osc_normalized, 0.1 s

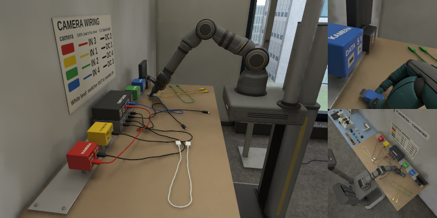R 582 -174 23, 56 -12 -82, -22 -98 0, 3, tips 13 28 104, 13 50 106, 6 37 56. Base. Camera 331 1072 495, 13 -90 -41, -99 -14 1

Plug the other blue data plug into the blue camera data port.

[0.009, -0.023, 0.038, 0.006, 0.007, 0.060, 1.00, 0.000, -0.013, 0.003, -0.003, 0.013, 0.003, 0.000, 0.000, 0.000, 0.000, 0.000, 0.000]
